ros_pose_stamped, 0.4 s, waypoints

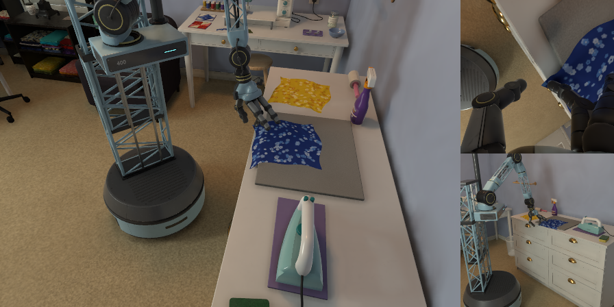R 492 344 228, 24 7 -97, 95 17 25, 41, tips 0 -33 176, 30 124 157, 0 31 178, -30 124 157. Camera 1306 -297 978, -62 41 -68, 54 84 1
pose: {position: {x: 0.4919, y: 0.3441, z: 0.2276}, orientation: {x: 0.636, y: 0.761, z: 0.105, w: 0.072}}
gripper: {position: 0.0406}
thumb: {thumb_x: 0.0000, thumb_y: -0.0328, thumb_z: 0.1755}
index: {index_x: 0.0303, index_y: 0.1242, index_z: 0.1572}
middle: {middle_x: 0.0000, middle_y: 0.0311, middle_z: 0.1783}
ring: {ring_x: -0.0303, ring_y: 0.1242, ring_z: 0.1572}

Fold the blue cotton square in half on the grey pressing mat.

pose: {position: {x: 0.5000, y: 0.3433, z: 0.2091}, orientation: {x: 0.567, y: 0.743, z: 0.287, w: 0.210}}
gripper: {position: 0.0401}
thumb: {thumb_x: 0.0000, thumb_y: -0.0323, thumb_z: 0.1757}
index: {index_x: 0.0303, index_y: 0.1243, index_z: 0.1571}
middle: {middle_x: 0.0000, middle_y: 0.0309, middle_z: 0.1787}
ring: {ring_x: -0.0303, ring_y: 0.1243, ring_z: 0.1571}
